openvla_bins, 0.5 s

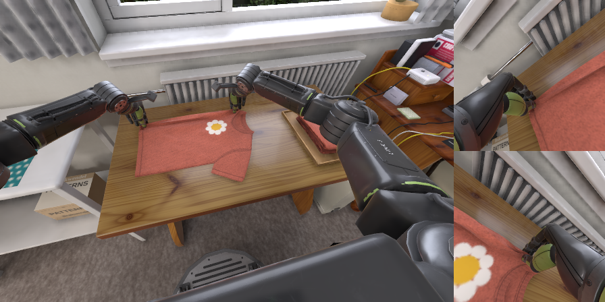R 30 -184 749, -1 61 80, -22 -78 59, 0, tips 15 32 124, 21 47 125, 5 48 126, -12 47 122, -28 49 109. L -328 -112 692, -1 61 79, 24 77 -59, 0, tips 15 -39 125, 22 -52 126, 3 -48 125, -12 -47 122, -28 -49 109. Base. Head -14 52. Camera 507, 0 -62 -79

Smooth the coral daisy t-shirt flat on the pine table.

126 125 136 128 128 128 0 128 128 128 128 128 128 128 128 128 128 128 128 128 128 128 127 125 137 127 128 128 0 128 128 128 128 128 128 128 128 128 128 128 128 128 128 128 128 128 128 128 128
